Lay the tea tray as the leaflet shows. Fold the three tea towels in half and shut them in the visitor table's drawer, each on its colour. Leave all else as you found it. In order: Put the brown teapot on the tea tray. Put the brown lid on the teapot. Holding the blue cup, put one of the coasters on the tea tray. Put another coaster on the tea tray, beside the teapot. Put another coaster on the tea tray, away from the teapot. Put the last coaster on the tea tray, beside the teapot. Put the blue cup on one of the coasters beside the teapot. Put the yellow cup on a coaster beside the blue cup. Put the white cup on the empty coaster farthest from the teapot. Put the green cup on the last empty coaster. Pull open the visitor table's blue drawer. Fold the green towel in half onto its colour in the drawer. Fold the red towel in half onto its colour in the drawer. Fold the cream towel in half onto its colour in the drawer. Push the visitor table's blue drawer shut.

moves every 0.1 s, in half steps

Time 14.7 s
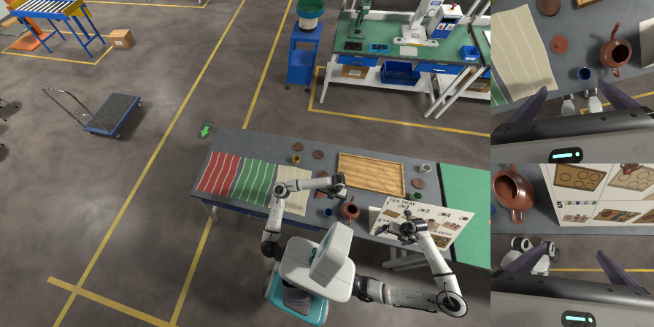C558 R676832317500600499591500459128e680766243 L597821373499600499591500459128e527783375

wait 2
L498500499 B500500499
R501500498 L496500499 B501500497
R502500494 L496500499 B502500495
R502500494500502500500 L494500498500498500500 B502500494
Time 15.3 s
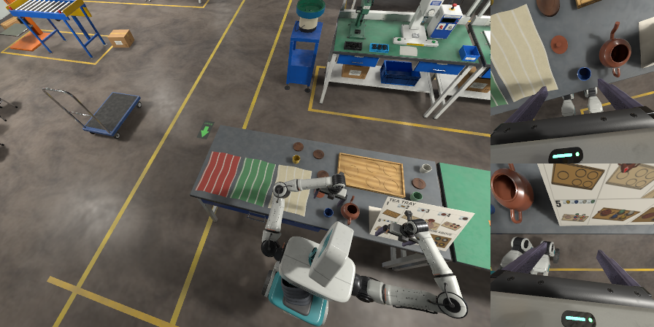C558 R677832316500600499591500458128e680766242 L597821373500600499591500458128e528783376

R501500496 L493500497 B502500493
R501500496 L490500498500498500500 B503500492
R502500494 L487500499 B504500491
R502500494500502500500 L486500499500496500500 B504500490
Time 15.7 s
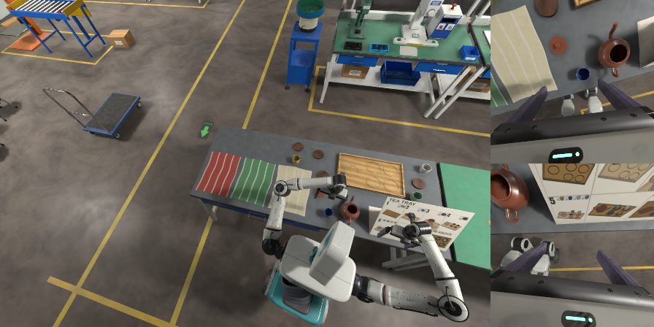C558 R679832314499600499589500455128e680767239 L598821373500600499590500457128e529783378

R501500496 L484500496 B504500488
R501500496 L483500495500496500500 B504500487
R502500494 L480500496499496502500 B505500486
R502500494500502500500 L477500497499496502500 B505500484
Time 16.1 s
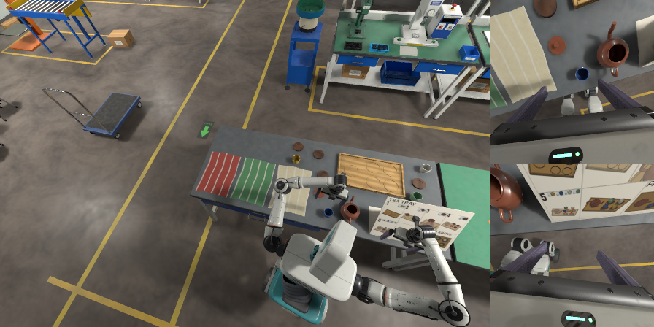C558 R681832309500600500587500451128e680767235 L599821372499600499590500457128e530783382

R502500494 L477500497500494500500 B506500483
L474500496500494500500 B506500483
R501500498 L471500497500494500500 B506500482
R501500496 L470498499500492500500 B506500481
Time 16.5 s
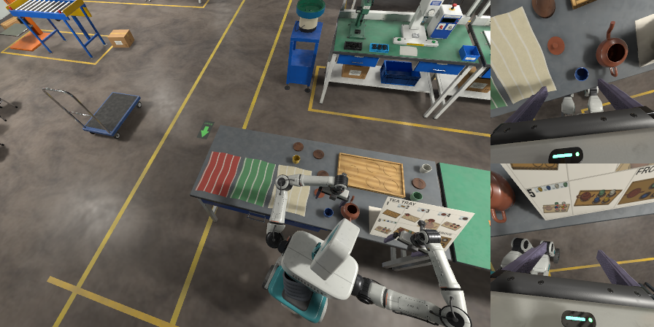C558 R685832304499600500584500446128e679768230 L599821372500600500590500456128e532784387

R500500496 L470498499500492500500 B507500480
R500500496500502500500 L468500498497494501500 B507499479
R501500496 L467502497497494501500 B508499478
L465500497500492500500 B508500478
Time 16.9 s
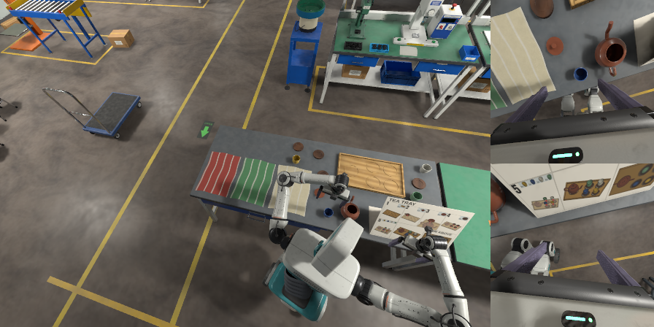C558 R688832298499600500580500439128e677768224 L600821371500600499589500455128e535784394

L464500499500490500500 B508500478
L462500498500492500500 B508500477
R501500498 L462500498499492502500 B508500477
L462500498499492502500 B508500476
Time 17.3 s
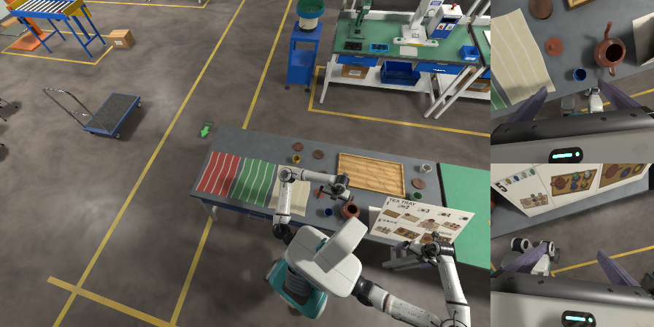C558 R692832292499600500575500434128e675769219 L601821371500600499589500455128e538785400

R499500497 L460500497500490500500 B508500476
L460500497500490500500 B508500476
L460500499499492502500 B508500476
L461500500499492502500e464496503 B508500476
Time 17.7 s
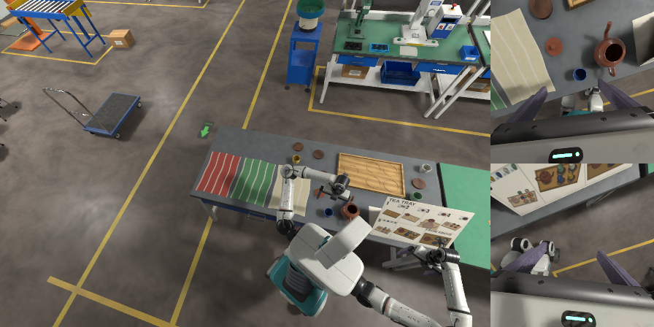C558 R694832284499600500570500429128e673769213 L601821371500600499589500454128e542786406

L460500497500490500500 B508500476
R501500498 L460498497500490500500 B509499476
L461498500499492502500 B509499476
L461500500499492502500 B508500477
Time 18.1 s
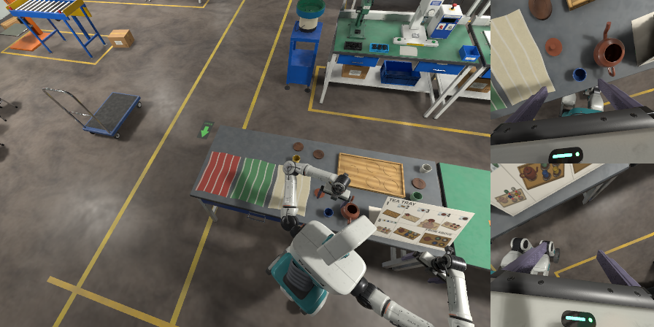C558 R697832277499600500564500423128e670769208 L601821371500600499589500454128e546785411

R499500502 L460502499500490500500 B507500477
R499498504 L459500501500490500500 B507500477
L463500500499492502500 B508500478
R501500503 L464500499499492502500 B508500479
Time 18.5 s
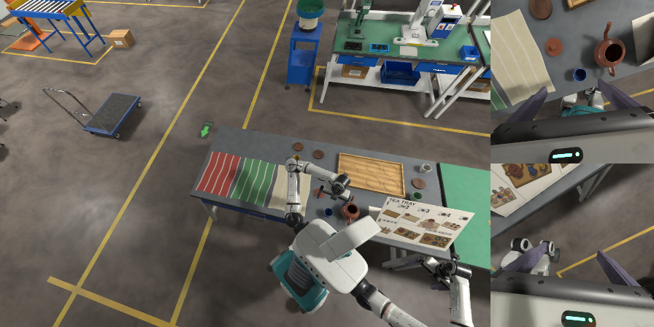C558 R698832271499600500559500419128e667769204 L601821371500600499589500454128e550786416

L464500499500492500500 B507500480
R499500502 L464500499500492500500 B507500480
R499500502 L466500499499492502500 B507500481
R501500503 L470500501499492502500 B506500482
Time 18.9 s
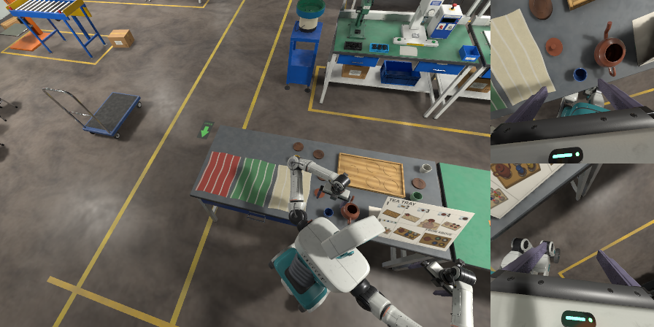C558 R700832266499600500554500416128e664768201 L601821372500600499589500454128e554787420

R501500503 L470500501500492500500 B506500483
R500500504500498500500 L470498499500492500500 B505500483
L472500500499494502500 B505500485
R501500503 L475500499499494502500 B505500486
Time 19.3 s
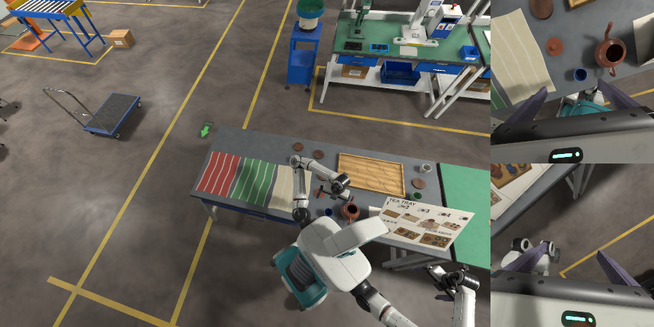C558 R701832261499600500550500413128e662768198 L600821372500600499589500455128e557788423

R500500504 L477500499500494500500e475498499 B505500487
R500500504 L478500500500496500500 B504500488
R500500504500498500500 L478500500500496500500 B503500490
R502500505 L480500501500494500500 B503500491
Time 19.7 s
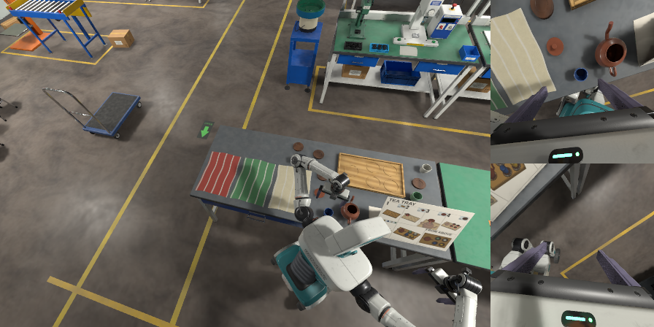C558 R701832259499600500547501412128e660767197 L600821372500600499589500455128e559788425

L485500500 B503500492
R501500503 L487500499499496502500 B503500493
R502500505500498500500 L489500500 B502500495
R502500505 L491500501500498500500 B501500496
